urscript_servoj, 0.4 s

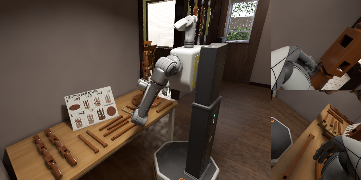R joints -6 34 -2 127 71 -96 -58, 381 -292 713, 0 0 -100, 2 100 0, 62, tips 12 12 134, 25 90 135, 7 90 135, -11 91 132. L joints 14 24 -52 124 3 -37 103, 493 -83 886, 1 -95 -30, -100 -1 0, 33, tips 14 -23 133, 25 -71 136, 7 -73 135, -11 -74 131. Torso joints 672. Base. Camera -435 1038 1411, 64 -66 -39, -73 -68 -4
servoj([-0.1008, 0.5894, -0.0372, 2.2211, 1.2354, -1.6824, -1.0186]) # right
rq_move(102) # right
set_thumb([0.012, 0.012, 0.134]) # right
set_index([0.025, 0.090, 0.135]) # right
set_middle([0.007, 0.090, 0.135]) # right
set_ring([-0.011, 0.091, 0.132]) # right
servoj([0.2477, 0.4257, -0.9065, 2.1693, 0.0444, -0.6537, 1.8004]) # left
rq_move(175) # left
set_thumb([0.014, -0.023, 0.133]) # left
set_index([0.025, -0.071, 0.136]) # left
set_middle([0.007, -0.073, 0.135]) # left
set_ring([-0.011, -0.074, 0.131]) # left
set_torso([0.672])
set_base([0.000, 0.000, 0.0000])

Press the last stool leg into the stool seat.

servoj([-0.2644, 0.5822, -0.0207, 2.3463, 1.2070, -1.6597, -1.0419]) # right
servoj([0.2501, 0.4623, -0.8942, 2.1977, 0.0669, -0.6564, 1.8069]) # left
rq_move(110) # left
set_thumb([0.012, -0.011, 0.134]) # left
set_index([0.025, -0.088, 0.135]) # left
set_middle([0.006, -0.088, 0.135]) # left
set_ring([-0.011, -0.089, 0.131]) # left
